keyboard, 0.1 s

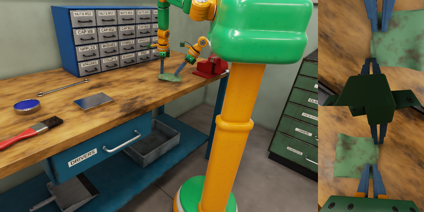R 121 393 1146, -55 83 9, 15 -1 99, 8. L 33 395 1177, 1 98 19, -4 19 -98, 7. Camera 1293, 2 48 88, 100 -4 0

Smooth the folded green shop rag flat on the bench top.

R> d1 L> z2
